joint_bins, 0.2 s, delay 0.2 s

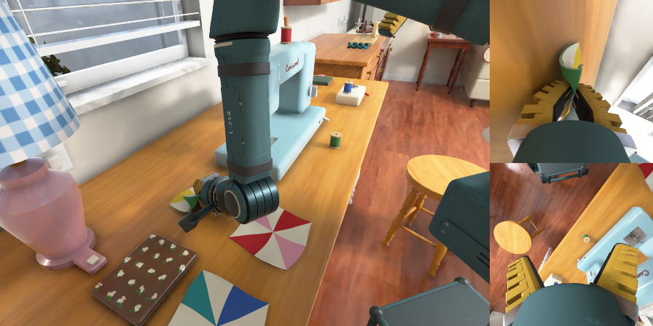R joints -28 30 4 107 -23 56 47, 464 21 314, 0 0 -100, 0 100 0, 87. L joints 26 57 -31 122 -22 -72 -82, 448 486 29, 80 32 -50, 46 19 86, 1. Torso joints 117. Camera -21 513 402, 81 -21 -54, -28 -96 -4

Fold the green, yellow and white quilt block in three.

128 128 128 128 128 128 128 254 128 128 128 128 128 128 128 3 128
